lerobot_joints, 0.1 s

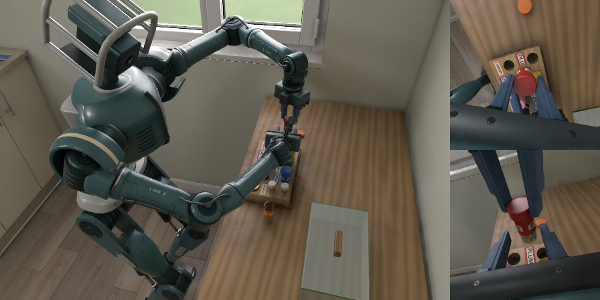R joints 65 -2 -77 64 -67 33 -55, 480 258 938, -1 94 -34, 100 0 -1, 48. L joints 106 52 -104 94 -80 90 -79, 485 280 981, -2 1 -100, 86 -51 -2, 36. Torso joints 366. Base. Camera 578 -738 1752, -23 71 -67, 96 27 -5
{"right_j1.pos": 65.0, "right_j2.pos": -2.0, "right_j3.pos": -77.2, "right_j4.pos": 64.4, "right_j5.pos": -67.4, "right_j6.pos": 33.4, "right_j7.pos": -54.9, "right_grip.pos": 44, "left_j1.pos": 106.3, "left_j2.pos": 51.6, "left_j3.pos": -104.0, "left_j4.pos": 94.3, "left_j5.pos": -79.8, "left_j6.pos": 89.6, "left_j7.pos": -79.2, "left_grip.pos": 32, "t1.pos": 366.1, "forward.pos": 0.0, "left.pos": 0.0, "turn_left.pos": 0.0}

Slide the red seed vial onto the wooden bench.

{"right_j1.pos": 65.2, "right_j2.pos": -6.6, "right_j3.pos": -76.9, "right_j4.pos": 59.1, "right_j5.pos": -67.4, "right_j6.pos": 33.4, "right_j7.pos": -56.0, "right_grip.pos": 44, "left_j1.pos": 106.5, "left_j2.pos": 51.8, "left_j3.pos": -103.8, "left_j4.pos": 94.6, "left_j5.pos": -79.6, "left_j6.pos": 90.0, "left_j7.pos": -79.0, "left_grip.pos": 1, "t1.pos": 366.1, "forward.pos": 0.1, "left.pos": 0.0, "turn_left.pos": 0.0}
